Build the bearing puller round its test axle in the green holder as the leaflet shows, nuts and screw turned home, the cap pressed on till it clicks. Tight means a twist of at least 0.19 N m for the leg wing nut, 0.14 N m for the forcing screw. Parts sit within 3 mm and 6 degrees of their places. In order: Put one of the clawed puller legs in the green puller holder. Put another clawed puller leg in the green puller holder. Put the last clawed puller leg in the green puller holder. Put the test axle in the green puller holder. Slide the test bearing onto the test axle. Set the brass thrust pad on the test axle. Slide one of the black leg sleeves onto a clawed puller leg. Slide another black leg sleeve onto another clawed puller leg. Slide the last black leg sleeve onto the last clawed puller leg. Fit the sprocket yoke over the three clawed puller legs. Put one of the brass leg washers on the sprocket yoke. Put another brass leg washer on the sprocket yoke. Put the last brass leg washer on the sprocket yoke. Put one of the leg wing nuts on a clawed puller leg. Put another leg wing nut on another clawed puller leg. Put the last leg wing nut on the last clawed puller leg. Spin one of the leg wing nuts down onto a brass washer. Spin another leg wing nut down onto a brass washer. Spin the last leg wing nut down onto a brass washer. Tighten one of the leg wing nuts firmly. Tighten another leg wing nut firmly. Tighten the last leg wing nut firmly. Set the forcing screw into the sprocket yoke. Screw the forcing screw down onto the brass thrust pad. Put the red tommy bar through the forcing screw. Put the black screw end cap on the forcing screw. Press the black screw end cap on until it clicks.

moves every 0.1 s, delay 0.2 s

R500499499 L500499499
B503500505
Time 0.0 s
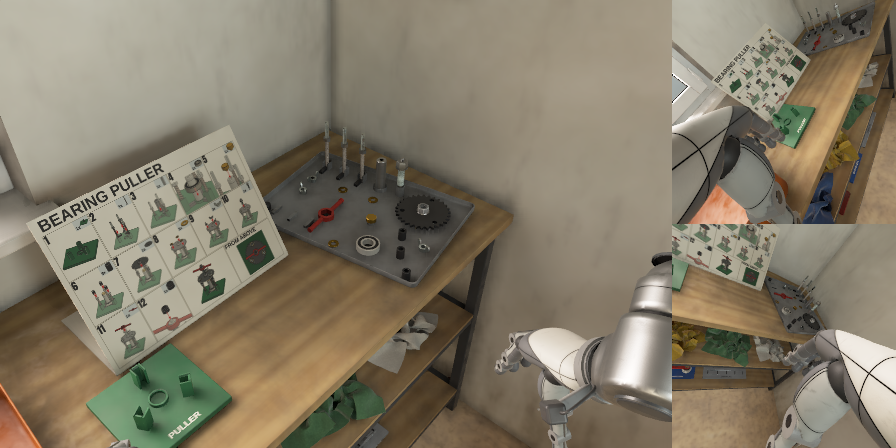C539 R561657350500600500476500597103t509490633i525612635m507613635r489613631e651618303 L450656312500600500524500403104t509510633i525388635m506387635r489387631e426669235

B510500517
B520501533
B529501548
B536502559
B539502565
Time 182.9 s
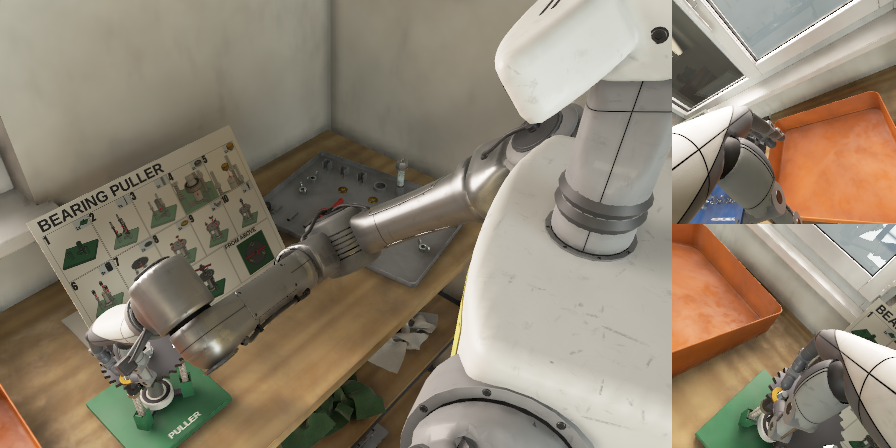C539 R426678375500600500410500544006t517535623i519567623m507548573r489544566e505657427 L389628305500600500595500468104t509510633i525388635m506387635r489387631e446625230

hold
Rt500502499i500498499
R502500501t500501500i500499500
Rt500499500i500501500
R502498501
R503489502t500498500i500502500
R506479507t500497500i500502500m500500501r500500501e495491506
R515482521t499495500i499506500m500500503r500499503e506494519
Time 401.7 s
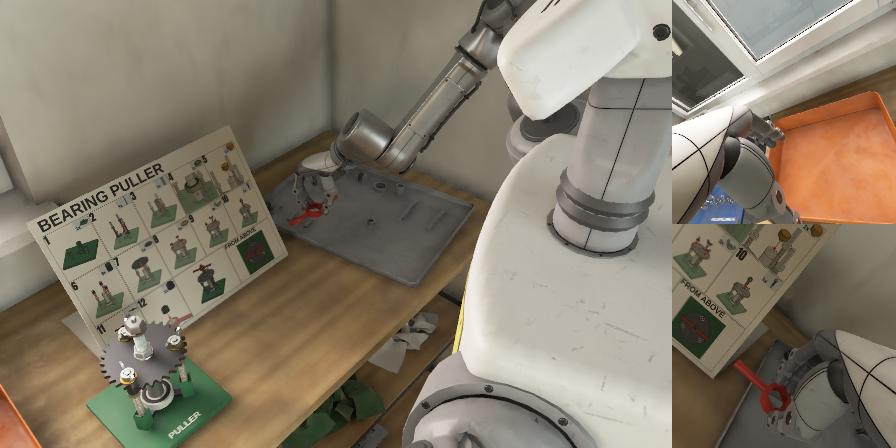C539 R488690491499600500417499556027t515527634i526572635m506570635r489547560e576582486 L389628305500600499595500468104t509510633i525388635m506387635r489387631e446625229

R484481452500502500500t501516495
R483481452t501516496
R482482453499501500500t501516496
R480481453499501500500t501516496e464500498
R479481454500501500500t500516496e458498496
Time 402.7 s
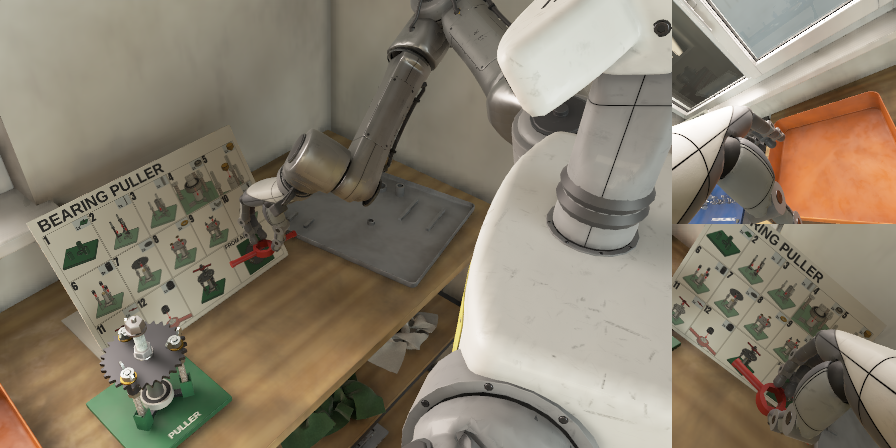C539 R467670440500600500420500561008t517539631i524563633m506565633r489547560e540580482 L389628305500600499595500468104t509510633i525388635m506387635r489387631e446625229

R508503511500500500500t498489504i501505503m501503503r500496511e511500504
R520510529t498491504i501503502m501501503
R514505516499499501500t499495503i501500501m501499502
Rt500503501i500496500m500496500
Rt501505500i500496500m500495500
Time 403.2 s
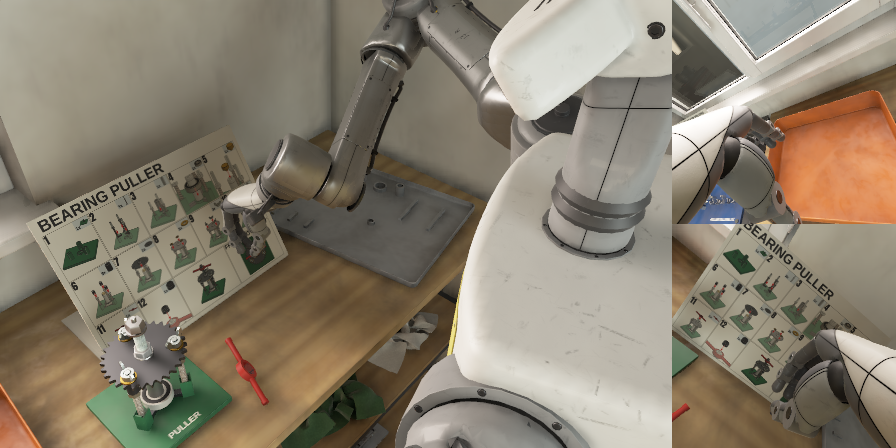C539 R464668435500600500421500561013t516535634i526564635m507564635r489543570e538579481 L389628305500600500595500468104t509510633i525388635m506387635r489387631e446624229

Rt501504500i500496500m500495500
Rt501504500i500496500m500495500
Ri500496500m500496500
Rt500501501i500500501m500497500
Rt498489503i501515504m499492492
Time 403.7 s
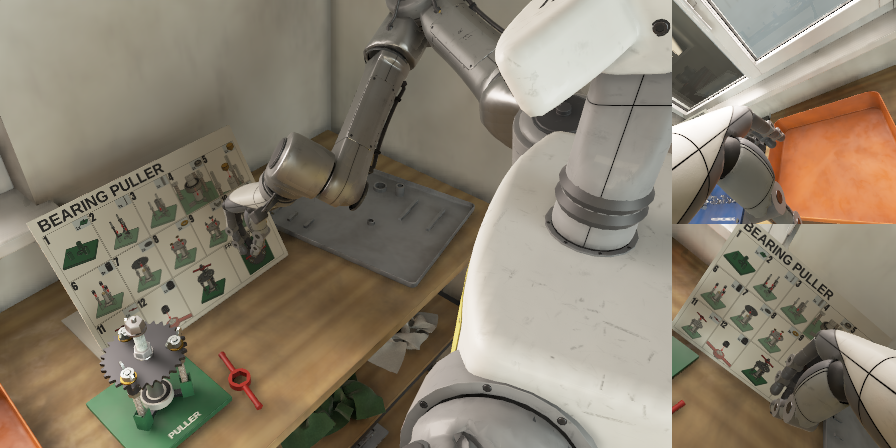C539 R464668435500600500421500561000t517541634i526558635m507557635r489543571e538579481 L389628305500600500595499468104t509510633i525388635m506387635r489387631e446625229

Rt495471503i498534504m498486473
Rt494462500i492546499m498490456
Rt495464497i493534496m501500458
Rt496474496i494522495m501506474
Ri496510497m501504490
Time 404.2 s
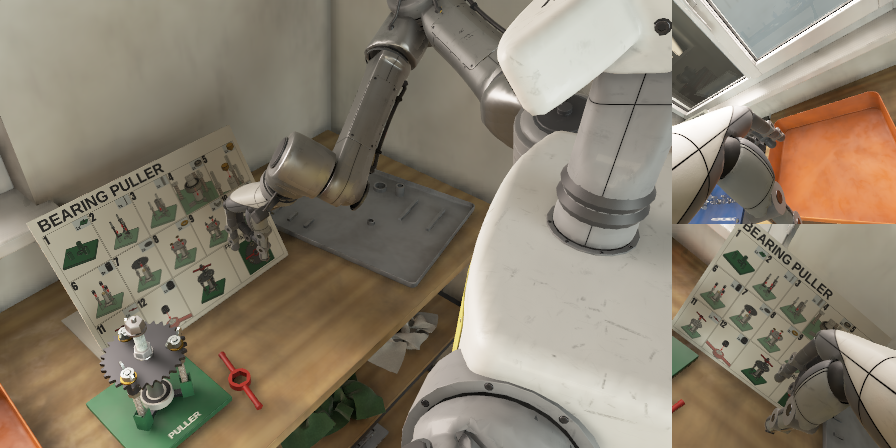C539 R464668435500600500421500561043t512510637i522597638m505541597r489543571e538579481 L389628305500600500595500468104t509510633i525388635m506387635r489387631e446625229

hold
hold
R502507491500494500500t501504500i500493501
R503514483500489500500t501507500i500489501
R503519478500486500500t502510500i500489500
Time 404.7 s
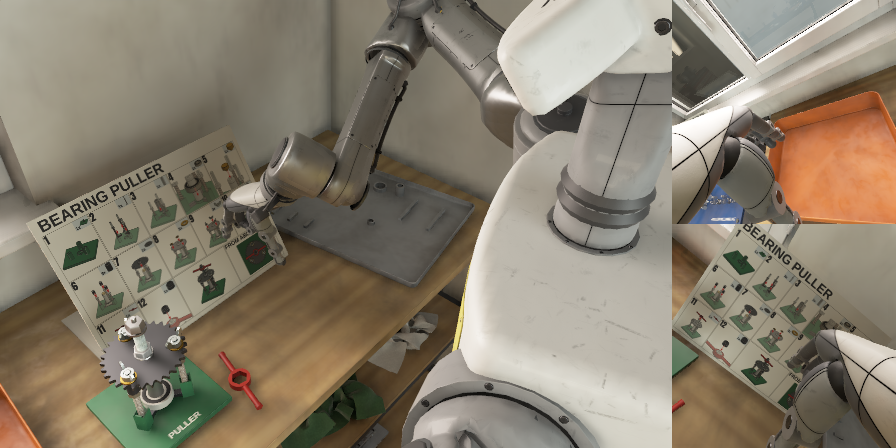C539 R464668435500600500420500560072t509491633i516612634m506547581r489543571e538580481 L389628305500600500595500468104t509510633i525388635m506387635r489387631e446625229

R503521476500484500500t502510500i500491500
R503522475500483500500t502510500i500491500
R503521475500482501500t502510500i500490500e490515498
R504521474499482501500t502511500i500489500
R504521474499483500500t502511500i500494500
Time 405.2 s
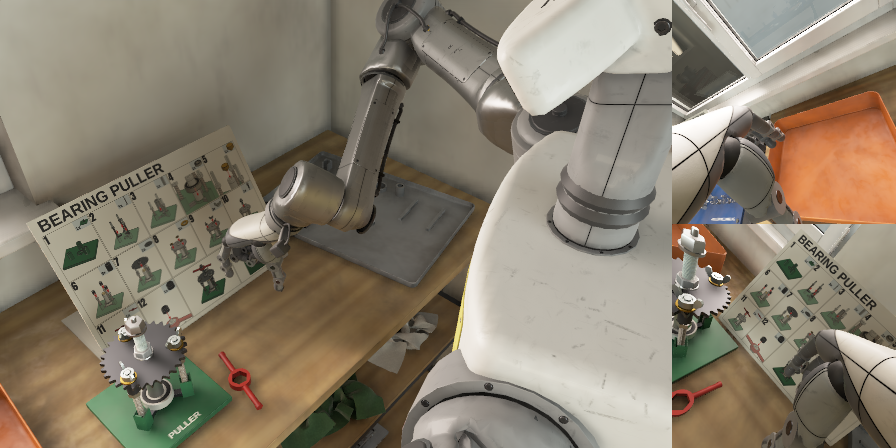C539 R465679422500600501406500534048t511506633i516594635m506547581r489543571e532590480 L389628305500600500595500468104t509510633i525388635m506387635r489387631e446624229

R503522475500483500500t501505500i500495500
R503522475500483501500t501503500i500496500
R503521475499483501500
R503520476499484500500t500501501e488514493
R503518479499486500500t500502501e488511493
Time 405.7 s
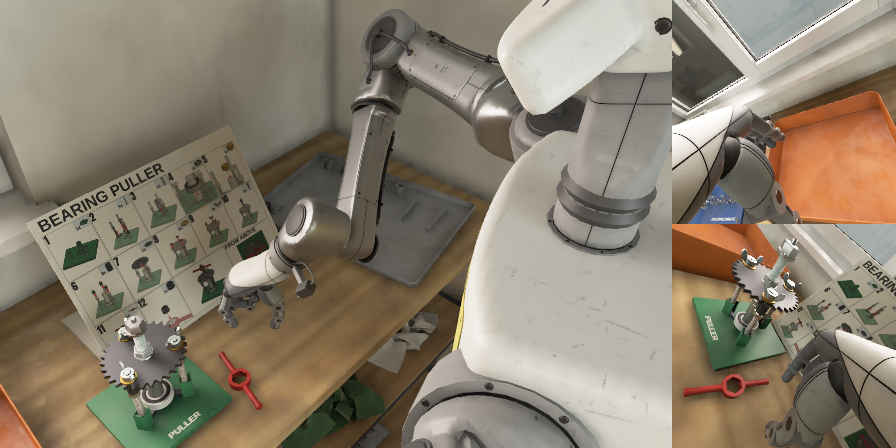C539 R467692408500600501400500502032t513517633i516584635m506547581r489543571e527600477 L389628305500600500595500468104t509510633i525388635m506387635r489387631e446624229

R503514483499489500500t500499500i500498500
R502507491500493500500t500505499i500492499m500500498r500500499
R502502497t500501500i499500500m501500500r500501500
Rt500506500i500496500m500500499
Rt500499500i500504500m500501501r500500501
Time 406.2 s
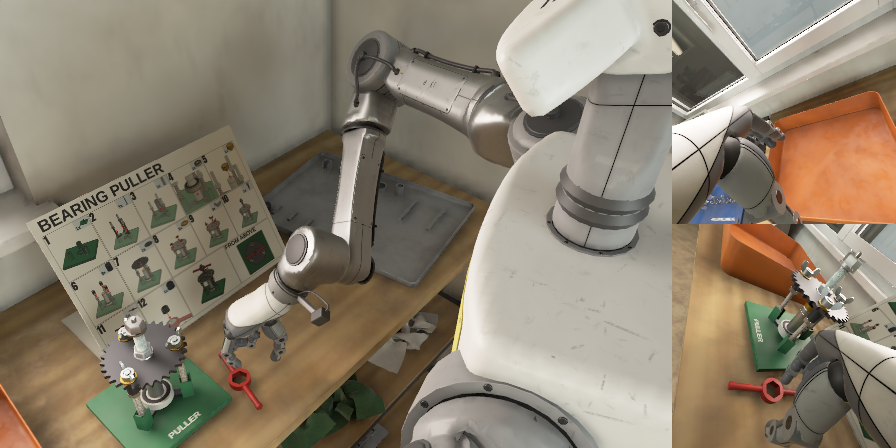C539 R467699399500600501402500481027t514520634i517579635m506547579r489543571e522604474 L389628305500600500595500468104t509510633i525388635m506387635r489387631e446625229

Rt500499500i500502500
hold
R501499501
hold
R501499501
hold
